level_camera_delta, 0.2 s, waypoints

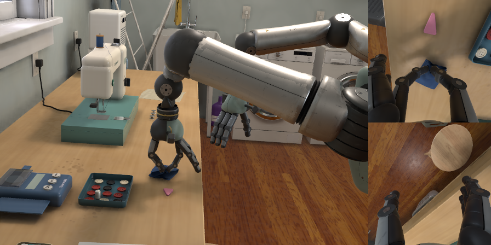R 193 481 1386, 0 100 0, -72 0 -69, 126, tips 0 -75 145, 23 74 147, 0 74 147, -23 74 147. L -19 515 1186, 2 100 1, -100 2 -9, 2, tips 0 10 146, 23 -90 139, 0 -9 147, -23 -90 139. Camera 556, 2 30 95, 100 -7 0

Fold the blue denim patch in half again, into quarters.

R500500500500500500500 L503509501500500500498t500499500i500501500m500501500r500501500
